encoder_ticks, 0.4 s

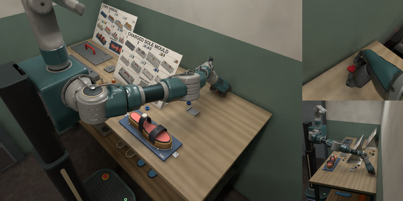R joints 84 24 -112 46 58 -52 112, 790 -251 8, 31 17 -93, 48 -87 0, 22, tips 17 21 106, 17 72 107, 6 43 74, -10 40 66, -22 39 59. Torso joints 679. Base. Camera -135 -616 772, 52 52 -68, 70 -71 -1
3003,2321,779,2575,2707,1451,3325,22,17,21,106,17,72,107,6,43,74,-10,40,66,-22,39,59,679,0,0,2048

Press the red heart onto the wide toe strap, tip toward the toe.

2990,2308,760,2554,2713,1472,3334,21,17,22,106,16,72,107,6,43,75,-10,40,67,-21,39,59,683,0,0,2048
